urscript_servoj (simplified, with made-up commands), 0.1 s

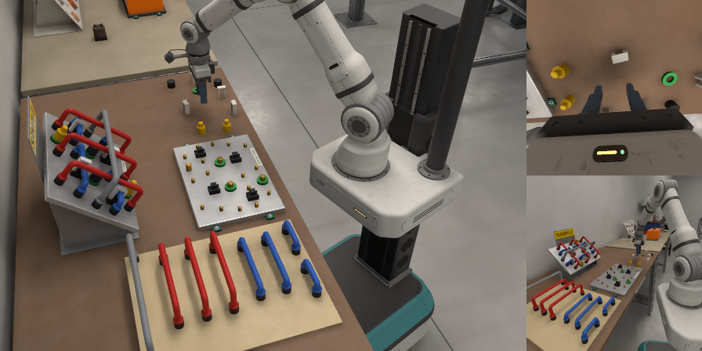R joints 69 32 98 0 51 -49, 258 -513 56, 0 1 -100, -34 -94 -1, 44. Torso joints 453. Base. Camera 1025 784 978, -47 -60 -64, -79 62 0
servoj([1.2040, 0.5570, 1.7053, 0.0030, 0.8908, -0.8557])
rq_move(154)
set_torso([0.453])
set_base([0.000, 0.000, 0.0000])

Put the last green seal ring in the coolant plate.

servoj([1.2686, 0.6461, 1.5535, -0.0023, 0.9485, -0.9165])
